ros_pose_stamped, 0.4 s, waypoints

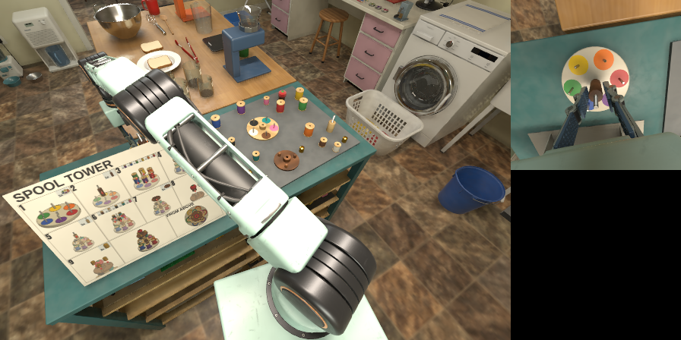R 639 322 83, 1 -1 -100, 33 -94 1, 35. Base. Head -18 54. Camera -10 113 697, 56 -18 -81, -30 -95 0
pose: {position: {x: 0.6394, y: 0.3218, z: 0.0833}, orientation: {x: 0.986, y: 0.167, z: 0.003, w: 0.004}}
gripper: {position: 0.0348}
base: {forward: 0.0000, left: 0.0000, turn_left: 0.000}
head: {pan: -0.306, tilt: 0.949}

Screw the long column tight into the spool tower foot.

pose: {position: {x: 0.6387, y: 0.3220, z: 0.0829}, orientation: {x: 0.818, y: 0.575, z: 0.002, w: 0.000}}
base: {forward: -0.0001, left: 0.0001, turn_left: 0.000}
